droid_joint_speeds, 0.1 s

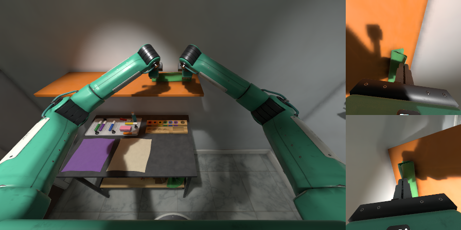R joints 82 19 -65 82 -143 82 144, 811 -69 484, 77 1 -64, -64 0 -77, 2. L joints 82 21 -63 83 -142 82 142, 812 100 484, 76 0 -65, 65 0 76, 2. Torso joints 754. Base. Head 0 43. Camera 141 0 770, 73 0 -68, 0 -100 0

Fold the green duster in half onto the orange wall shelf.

[-0.11, 0.10, -0.05, 0.29, -0.12, 0.03, 0.17, 1.00, -0.05, 0.13, -0.12, 0.29, -0.04, 0.02, 0.20, 1.00, 0.007, 0.000, 0.000, 0.00, 0.00, 0.00]
